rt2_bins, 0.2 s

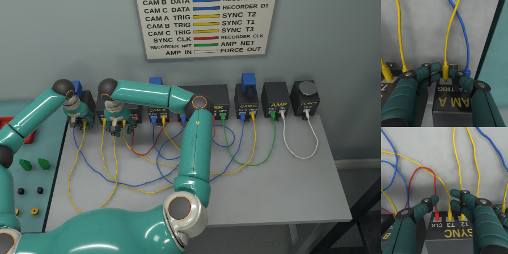R 536 -77 870, 0 0 -100, 18 98 0, 21, tips 0 -20 145, 12 19 147, -12 18 146. L 637 77 828, 10 -2 -100, 20 98 0, 13, tips 0 16 146, 12 -14 146, -12 -15 146. Base. Camera -238 -202 1913, 57 -10 -81, -21 -98 -3

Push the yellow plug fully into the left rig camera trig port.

0 128 128 128 128 128 128 213 128 128 128 128 128 128 128 128 128 126 129 127 127 123 121 221 128 129 128 128 128 128 128 128 128 128 128 128
